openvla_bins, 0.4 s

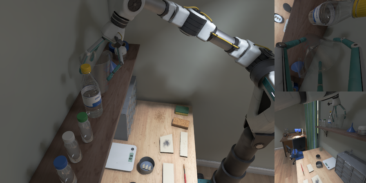R -167 -85 771, -50 72 49, -85 -50 -14, 118, tips 0 -64 199, 52 30 200, -63 36 199. Base. Camera 1089, 0 -75 -66

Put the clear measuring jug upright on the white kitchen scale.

142 127 125 128 128 128 150 127 128 128 128 129 128 127 127 128 128 128 128
